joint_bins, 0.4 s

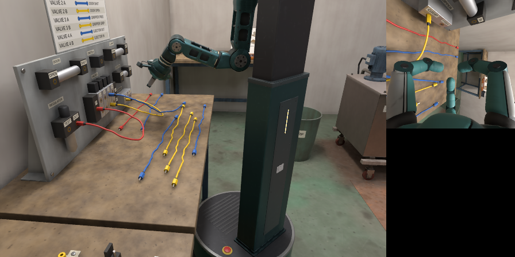R joints -57 -5 117 -12 -77 99, 397 237 988, 82 -17 -55, 23 -78 58, 32, tips 0 -24 136, 21 12 136, -21 12 137. Torso joints 796. Base. Camera -690 864 1290, 71 -56 -42, -62 -78 -2

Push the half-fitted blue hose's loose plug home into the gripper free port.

152 127 135 123 122 164 55 128 128 128 128 128 128 128 128 128 128 128 128 128
